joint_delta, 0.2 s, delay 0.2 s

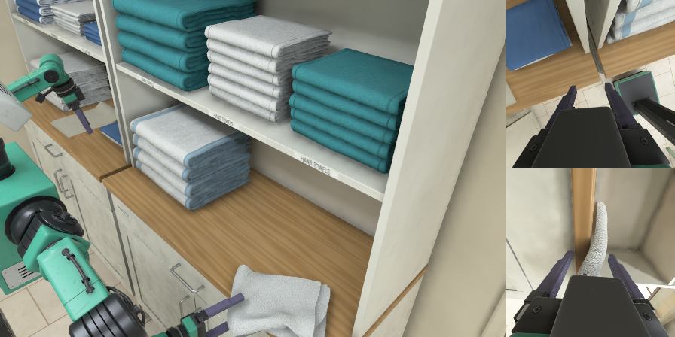R joints 47 96 -124 107 -80 -77 77, 362 -402 3, 98 -17 -3, 2 -3 100, 70. L joints 102 96 -76 117 99 -98 7, 398 412 184, 24 -7 -97, -26 -96 1, 55. Torso joints 680. Camera -37 -865 810, 58 60 -55, 72 -69 0

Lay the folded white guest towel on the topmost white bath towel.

R501512507497495513511459
